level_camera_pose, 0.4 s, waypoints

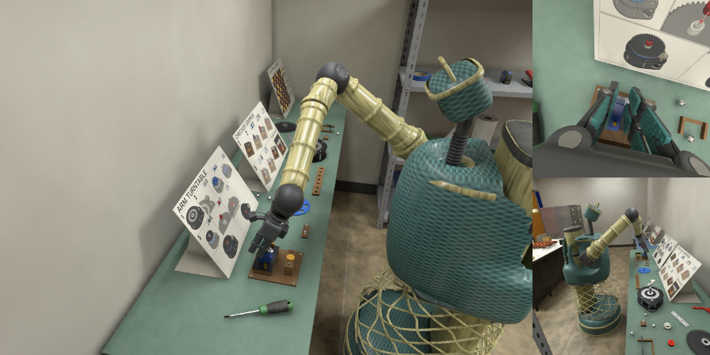R -42 796 834, -41 91 10, 24 0 97, 19. Base. Camera 885, -1 53 84, 100 2 0
R490699459459591510524500597019 B500500500

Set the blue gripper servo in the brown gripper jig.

R489701459459591510524500597000
